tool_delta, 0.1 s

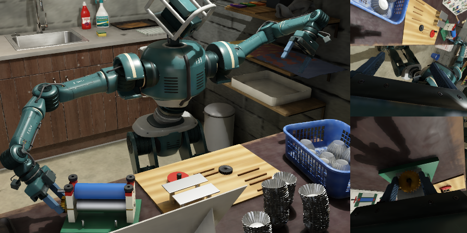R -355 792 1071, 59 81 -1, 1 0 100, 49. L 478 505 1625, -51 79 -35, -72 -61 -32, 110. Base. Camera 851, 0 42 91, 100 0 0

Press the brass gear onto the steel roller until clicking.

R498500500500500500490 L500500500 B500500500
